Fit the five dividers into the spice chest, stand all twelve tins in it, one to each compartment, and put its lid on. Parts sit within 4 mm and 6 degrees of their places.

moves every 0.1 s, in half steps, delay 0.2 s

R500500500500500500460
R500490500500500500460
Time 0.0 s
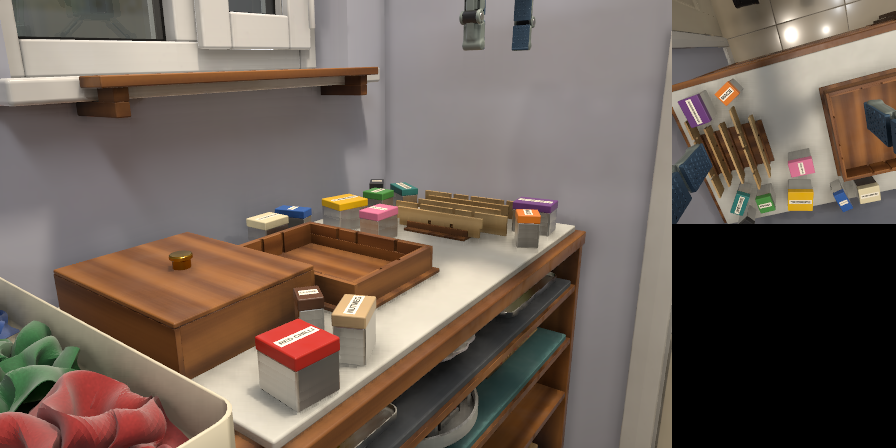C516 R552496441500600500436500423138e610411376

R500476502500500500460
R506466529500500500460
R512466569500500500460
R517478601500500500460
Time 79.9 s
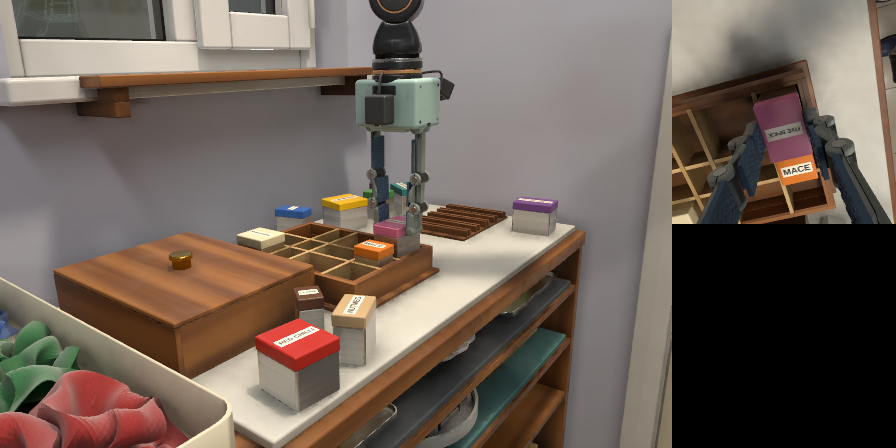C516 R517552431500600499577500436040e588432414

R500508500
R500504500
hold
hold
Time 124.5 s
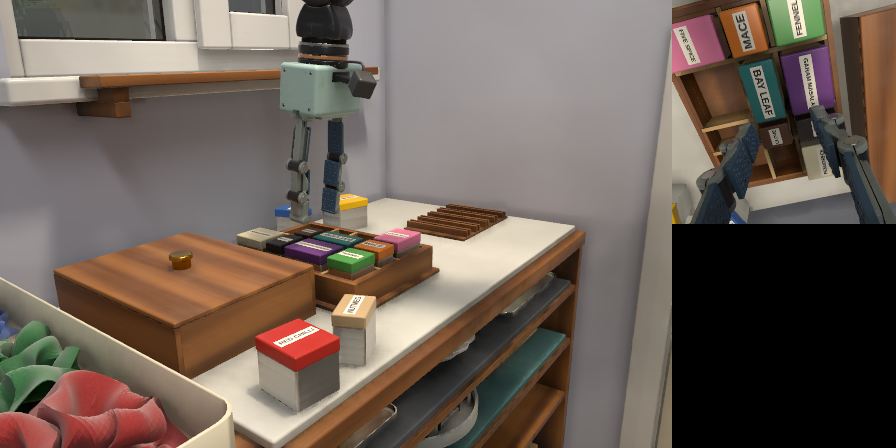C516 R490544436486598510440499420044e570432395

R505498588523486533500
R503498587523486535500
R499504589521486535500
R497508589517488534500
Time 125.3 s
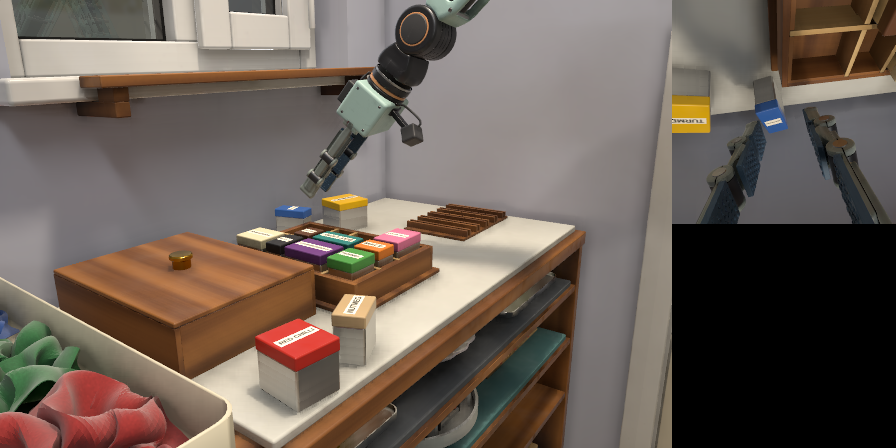C516 R490546474441575529456500410041e589436419

R487512510
hold
hold
hold
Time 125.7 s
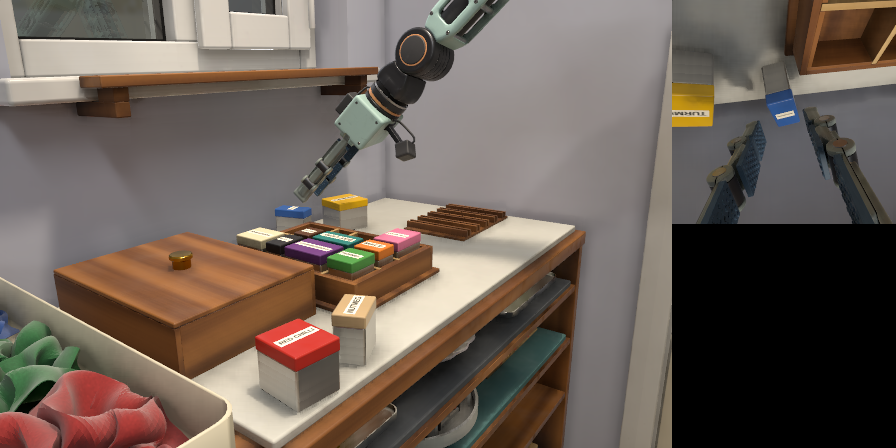C516 R487549478439573530457500410041e589440423

hold
R485520506
R470536513
R468538513
R477526509500502502500
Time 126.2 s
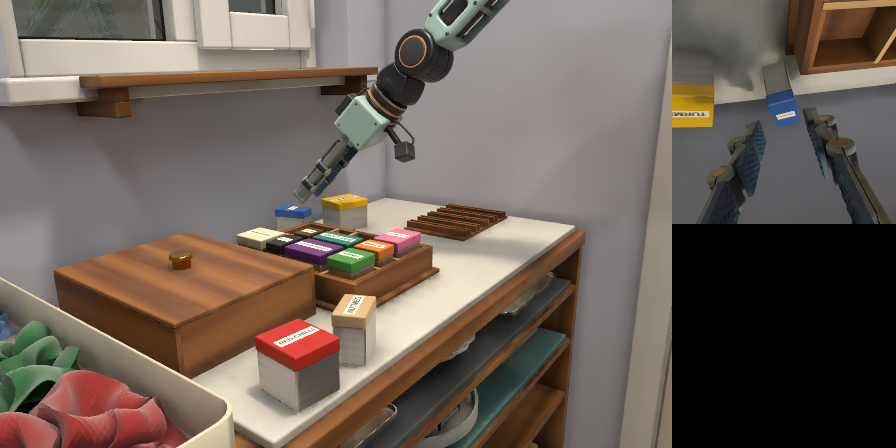C516 R485551479439573529457500410041e586444425

R485516508
R489510506
R494506503
R498504500
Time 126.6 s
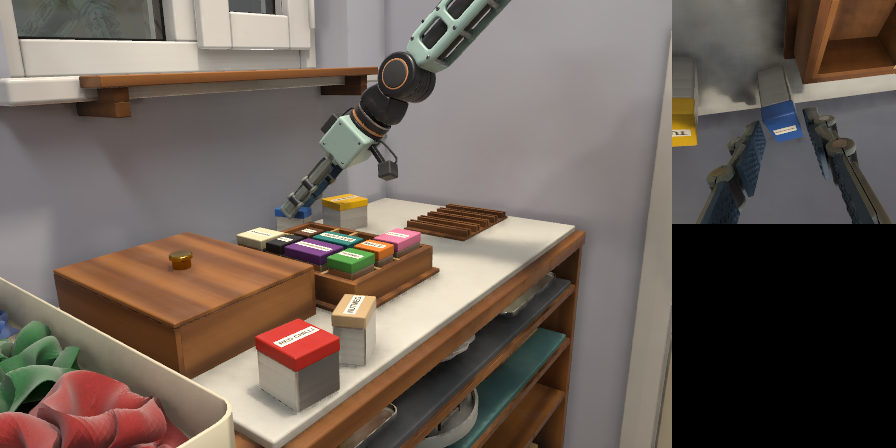C516 R481557481438573530456499410041e582448427

hold
hold
R500498500500500500477
hold
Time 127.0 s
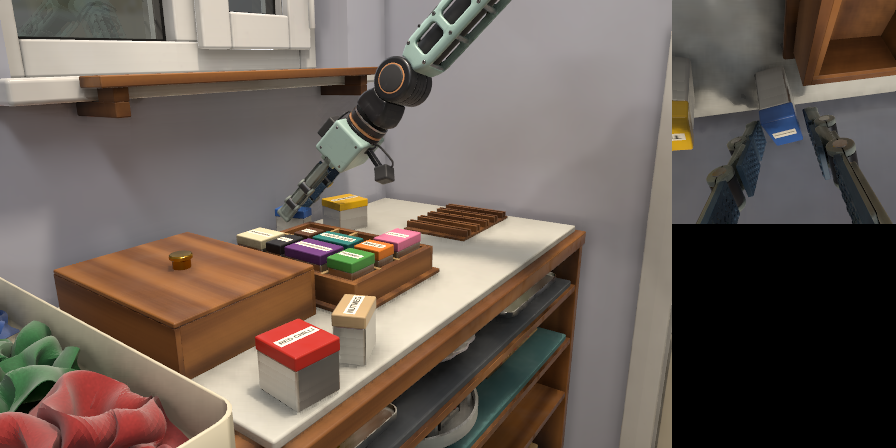C516 R480558481438573530456500410041e581449427

R500500500
hold
hold
hold
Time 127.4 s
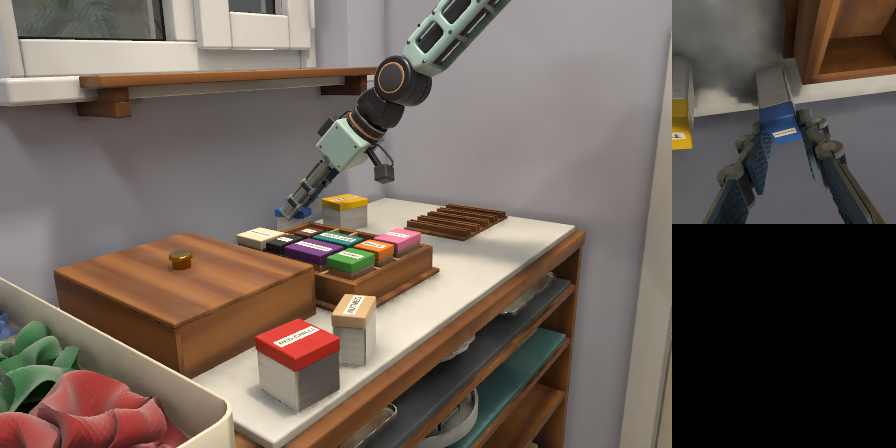C516 R480557481438573530456500410028e581449427

hold
hold
R500486500
R502466500
R507434491500498500500
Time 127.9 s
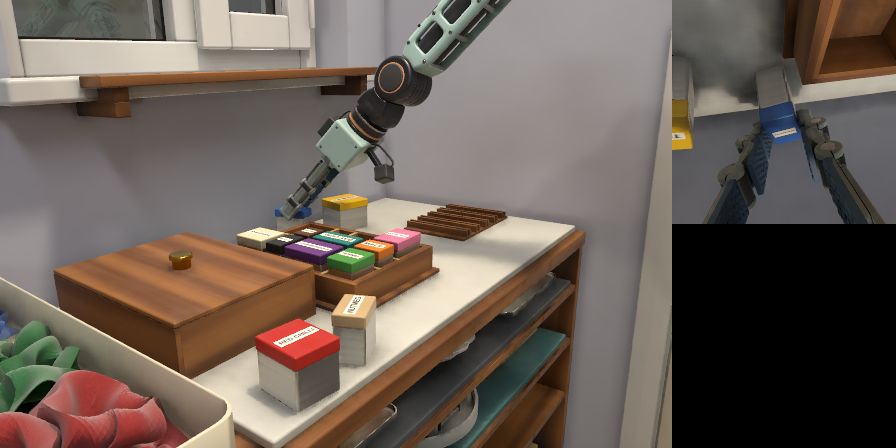C516 R480557481438573530456500410028e582448426

R511418480500494500500
R516430469500472498500
R520454461498450498500
R524470460498436500500e609552581
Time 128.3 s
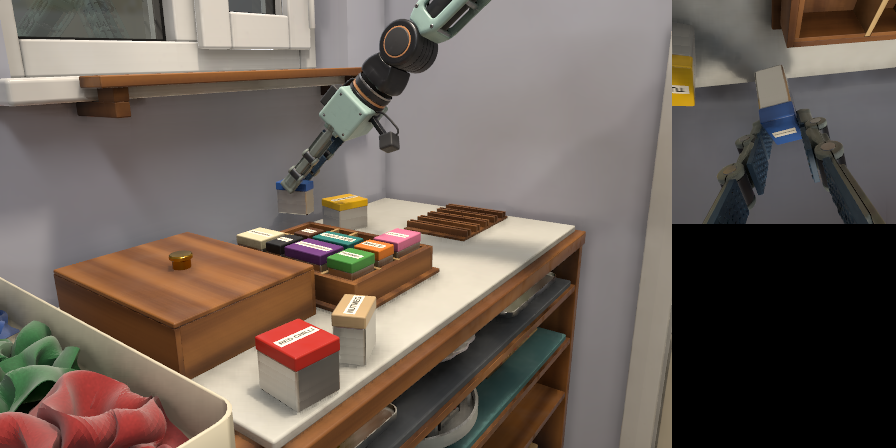C516 R482542477437573524464500407028e591441425

R525476454498426502500
R525486452498422502500
R528494455498422502500
R529500453498424502500
